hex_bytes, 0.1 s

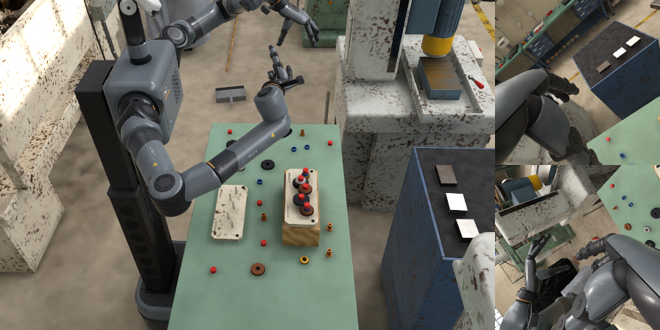R 56 719 1167, -10 -38 92, 35 85 39, 71, tips 17 -13 122, 29 105 124, 6 44 75, -13 40 67. L 128 787 1388, 0 100 0, -100 0 9, 96, tips 17 13 122, 29 -106 123, 6 -107 125, -18 -107 121. Base. Camera 1358, -4 70 71, 100 5 0

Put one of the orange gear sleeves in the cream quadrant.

97F89577690EB12A7C432800800800800800800800800800800800800800800800800800800000800800800800800800800800800800800800800800800
